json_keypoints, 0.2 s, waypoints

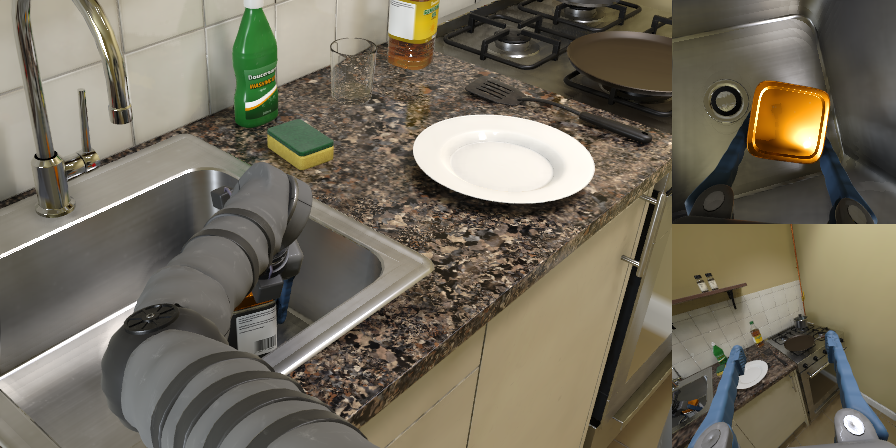R 396 -532 1373, 100 -4 -7, -4 -100 -7, 124. L 756 222 815, 36 5 -93, 14 -99 0, 73. Camera -118 386 1563, 79 -26 -56, -29 -96 3
{"right": {"points": [276.7, -527.7, 1381.7, 399.3, -460.4, 1378.0, 393.2, -604.0, 1368.5]}, "left": {"points": [712.7, 216.0, 926.4, 762.6, 176.1, 814.7, 750.0, 268.3, 814.9]}}

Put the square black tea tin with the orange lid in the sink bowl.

{"right": {"points": [276.4, -527.9, 1381.6, 399.1, -460.6, 1378.1, 393.0, -604.2, 1368.5]}, "left": {"points": [712.3, 215.9, 918.6, 761.8, 180.9, 807.0, 750.6, 263.5, 807.2]}}
